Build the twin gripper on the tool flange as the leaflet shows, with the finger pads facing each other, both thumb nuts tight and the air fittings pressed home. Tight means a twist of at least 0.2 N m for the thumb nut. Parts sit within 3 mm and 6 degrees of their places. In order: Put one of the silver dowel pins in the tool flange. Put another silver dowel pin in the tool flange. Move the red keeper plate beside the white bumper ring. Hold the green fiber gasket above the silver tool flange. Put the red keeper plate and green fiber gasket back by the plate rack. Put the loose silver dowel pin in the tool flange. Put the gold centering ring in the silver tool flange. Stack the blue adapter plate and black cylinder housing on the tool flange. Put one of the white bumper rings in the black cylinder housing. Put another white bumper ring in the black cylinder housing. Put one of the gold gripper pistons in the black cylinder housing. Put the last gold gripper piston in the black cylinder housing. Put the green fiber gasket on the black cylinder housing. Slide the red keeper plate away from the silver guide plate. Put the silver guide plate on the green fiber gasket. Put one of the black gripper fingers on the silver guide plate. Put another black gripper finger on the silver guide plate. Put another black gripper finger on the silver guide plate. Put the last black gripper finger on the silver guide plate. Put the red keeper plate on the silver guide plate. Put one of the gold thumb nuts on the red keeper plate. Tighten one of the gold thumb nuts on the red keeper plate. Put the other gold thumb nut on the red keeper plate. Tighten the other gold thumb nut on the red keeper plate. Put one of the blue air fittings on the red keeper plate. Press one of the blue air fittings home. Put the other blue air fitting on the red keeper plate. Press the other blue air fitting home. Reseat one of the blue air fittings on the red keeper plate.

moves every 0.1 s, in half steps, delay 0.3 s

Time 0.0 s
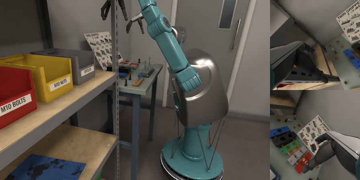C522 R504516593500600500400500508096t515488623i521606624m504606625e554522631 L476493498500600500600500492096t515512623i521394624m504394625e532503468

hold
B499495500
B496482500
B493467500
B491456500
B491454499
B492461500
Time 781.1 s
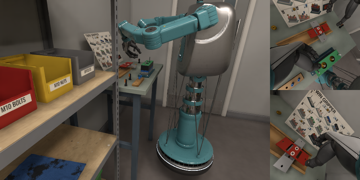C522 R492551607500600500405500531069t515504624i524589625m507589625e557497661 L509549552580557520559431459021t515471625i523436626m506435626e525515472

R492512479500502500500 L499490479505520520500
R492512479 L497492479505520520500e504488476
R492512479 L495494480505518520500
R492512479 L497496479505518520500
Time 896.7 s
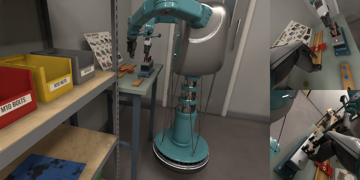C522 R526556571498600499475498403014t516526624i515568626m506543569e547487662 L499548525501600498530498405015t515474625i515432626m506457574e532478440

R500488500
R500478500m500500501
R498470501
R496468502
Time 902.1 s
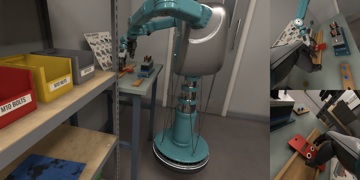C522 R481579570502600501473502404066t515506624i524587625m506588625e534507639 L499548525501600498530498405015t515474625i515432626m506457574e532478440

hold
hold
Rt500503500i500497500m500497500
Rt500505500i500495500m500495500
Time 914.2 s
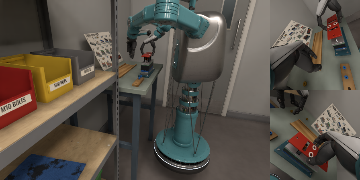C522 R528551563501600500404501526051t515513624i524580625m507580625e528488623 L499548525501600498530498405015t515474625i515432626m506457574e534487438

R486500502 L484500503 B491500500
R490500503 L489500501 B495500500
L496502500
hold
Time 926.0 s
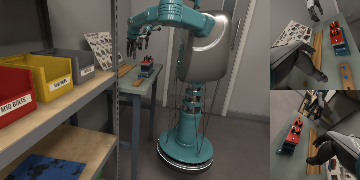C522 R520545599500600499434499425052t515513625i524580625m507580625e576494678 L499548525501600498530498405096t515511623i523399626m506400625e538488440

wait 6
L492500502500492500500t500492502i501499500m500503501
L484500503500484500500t500486502i501504500m500509501
L476502505500476500500t500483501i501509499m500513500
L469502504501470502500t500487500i500509499m500511500
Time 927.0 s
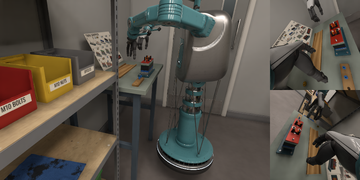C522 R520545599500600499434499425052t515513625i524580625m507580625e576494678 L499548525501600498530498405096t515512623i523399626m506394625e538488440

L466502503501466502500t500489500i500509499m500511500
L468504502501466502500t500488500i500511500m500512500
L468506502501466502500t500492500i500513500m500512500
L467506500500466500500t500494500i500511500m500512500e488488517
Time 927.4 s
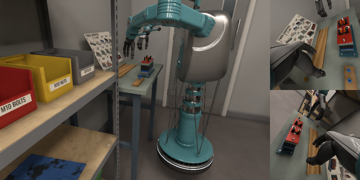C522 R520545599500600499434499425052t515513625i524580625m507580625e576494678 L494549526501600498546498411074t516496624i524408625m506406625e536486442

L468508498500466500500t500497500i500505500m500505500
L467508496501466502500i500503500m500504500
L467510496501466502500
L465506497500464500500t500494499i500504500m500504499
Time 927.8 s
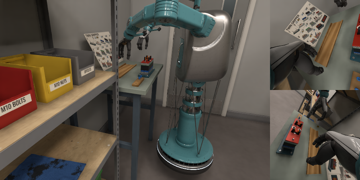C522 R520545599500600499434499425052t515513625i524580625m507580625e576493678 L487550526501600499567498426050t516485624i524421625m506420625e534485445

L469508495498464501500t499500500i500501500m500501500
L469508495499466503500t499500500e486496522
L469508495501466502500t500502500
L468510493500466500500i500499500
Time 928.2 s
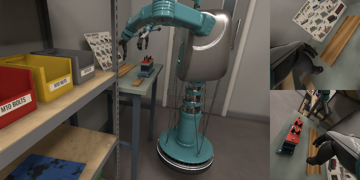C522 R520546599500600499434499425052t515513625i524580625m507580625e576493678 L479552525501600499584499446044t516483624i524424625m506424625e531485449

L470512492500466500500
L470510492501466502500
L470510492500466500500
L470512492500466500500
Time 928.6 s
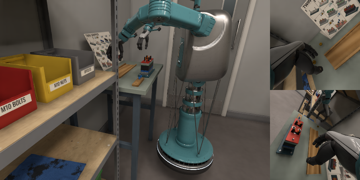C522 R520545599500600499434499425052t515513625i524580625m507580625e576493678 L472554524501600499596499473044t515483624i524424625m506424625e528485455

L472514492500466500500e486502531
Re498504501 L472514492498466501500
L472514492499466503500e484506532
L471516490500466500500
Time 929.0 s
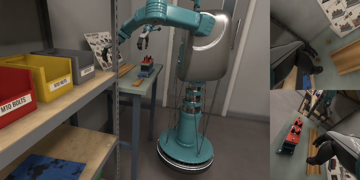C522 R520545599500600499434499425052t515513625i524580625m507580625e576493678 L465556522501600500600499499044t515483624i524424625m506424625e524487461

L471510490500466500500
L475516490500466500500
L475520490501466502500
L473522491500468500500
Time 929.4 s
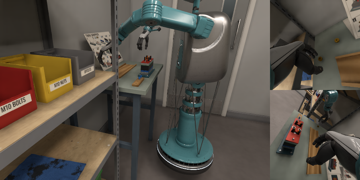C522 R520546599500600499434499425052t515513625i524580625m507580625e576494678 L459559520501600500598499521044t515483624i524424625m506424625e522488466

L475522490498468501500
R500500500 L477522489498470501500
L479524488500482500500
L481524487e500514513
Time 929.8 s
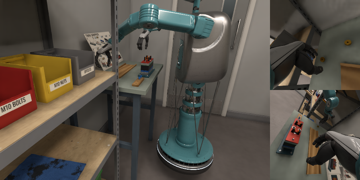C522 R520546599500600499434499425052t515513625i524580625m507580625e576494678 L453564517501600501588499548044t515483624i524424625m506424625e518493476

L482524486
L485526487
L488534488
L487530491
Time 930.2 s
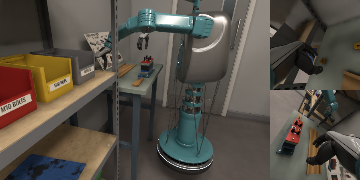C522 R520545599500600499434499425052t515513625i524580625m507580625e576494678 L449568515501600501582499558044t515483624i524424625m506424625e518497479

L494524492
L497516495
L498510496
hold
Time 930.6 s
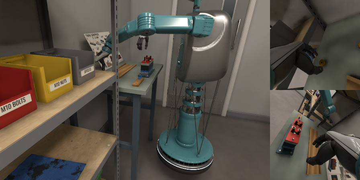C522 R520546599500600499434499425052t515513625i524580625m507580625e576493678 L446575512501600500582499558044t515483624i524424625m506424625e517502480

hold
hold
L499502503
L497508504499500503500
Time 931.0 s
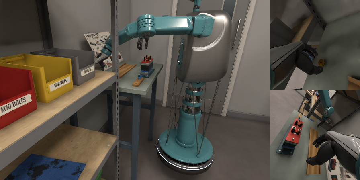C522 R520545599500600499434499425052t515513625i524580625m507580625e576493678 L445577512501600501582499558044t515483624i524424625m506424625e518503480

L497518504
L498524501
L500522500
L502516499
L502510499
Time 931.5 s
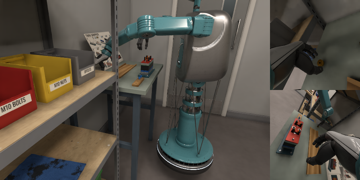C522 R520546599500600499434499425052t515513625i524580625m507580625e576493678 L445579512500600500582500558044t515483624i524424625m506424625e517504482

hold
L500502500
Lt500497500i500503500m500503500
Lt500492500i500508500m500509500
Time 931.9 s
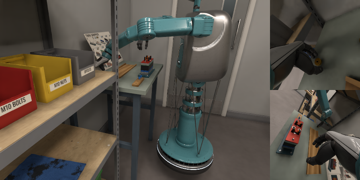C522 R520546599500600499434499425052t515513625i524580625m507580625e576493678 L445583512500600500582500558044t515483624i524424625m506424625e517506482

Lt500488500i500512500m500512500
Lt500489500i500512500m500512500
Lt500490500i500505500m500506500
Lt500501500i500503500m500501500
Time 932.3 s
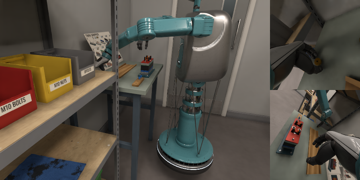C522 R520546599500600499434499425052t515513625i524580625m507580625e576493678 L445583512500600500582500558030t515476624i524431625m506432626e517506482

Lt500496499i499502499m500503498
Lt501491497i499506498m500506497
Lt501485496i499507498m500508497
hold
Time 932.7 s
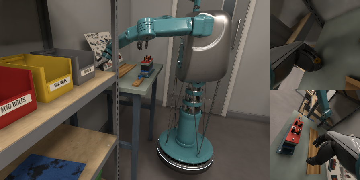C522 R520546599500600499434499425052t515513625i524580625m507580625e576493678 L445583512500600500582500558023t515473625i524435626m506436626e517506482

Lt501485496i499508498m499508498
hold
Lt501490497i499506498m499505498
hold
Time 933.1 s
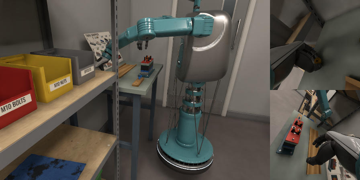C522 R520546599500600499434499425052t515513625i524580625m507580625e576493678 L445583512500600500582500558020t515472624i524437625m507438625e517506482

L500496500
L500490500
L501480502
L505470506e499476498
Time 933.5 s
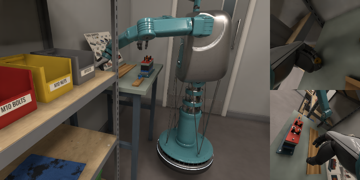C522 R520546599500600499434499425052t515513625i524580625m507580625e576493678 L445583512500600500582500558020t515472624i524437625m506438625e517506482

L512458512
L519448517
L527448520
L533452522
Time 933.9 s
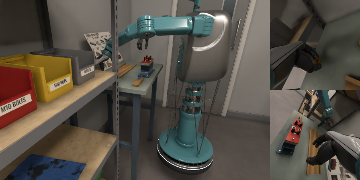C522 R520545599500600499434499425052t515513625i524580625m507580625e576493678 L446576514499600500582500557020t515472624i524437625m506438625e517502481

L540456523499500498500
L545460525t501488497i499507498e504464494
L548464526t501486496m500505498
L550466525t501484496i499508498m500506498
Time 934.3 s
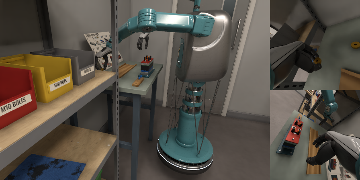C522 R520546599500600499434499425052t515513625i524580625m507580625e576493678 L452567518499600500582500558020t515472624i524437625m506438625e518496479

L550468525
L552472524t502485496
L553474523499504498500t502488497m500505498
L555476522499506498500t502487496m500506497e505474497
